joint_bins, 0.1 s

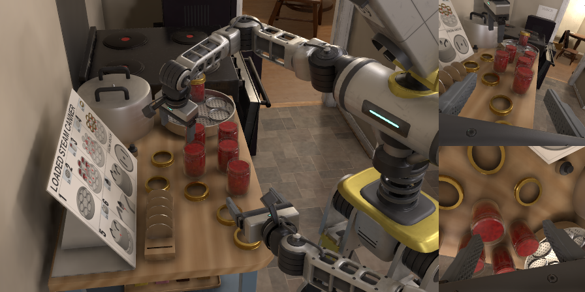R joints 72 87 -76 109 -104 100 3, 329 -485 158, -14 -27 -95, 34 -92 21, 83. L joints 63 28 -89 100 -33 30 -87, 340 -125 177, -24 -96 -17, -97 25 -1, 94. Torso joints 484. Base. Camera 840 491 891, -45 -67 -59, -83 55 1

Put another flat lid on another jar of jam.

138 108 118 122 126 137 126 193 128 128 128 128 128 128 128 218 128 128 128 128
